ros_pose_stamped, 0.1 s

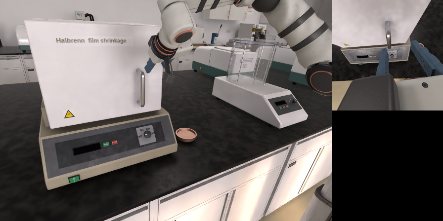R 430 -515 420, 0 -77 -64, -98 -14 16, 55. Camera 674 40 559, -44 -79 -43, -88 47 5
pose: {position: {x: 0.4304, y: -0.5145, z: 0.4200}, orientation: {x: 0.705, y: -0.570, z: 0.267, w: 0.328}}
gripper: {position: 0.0546}

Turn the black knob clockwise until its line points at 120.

pose: {position: {x: 0.4299, y: -0.5143, z: 0.3959}, orientation: {x: 0.705, y: -0.570, z: 0.266, w: 0.328}}
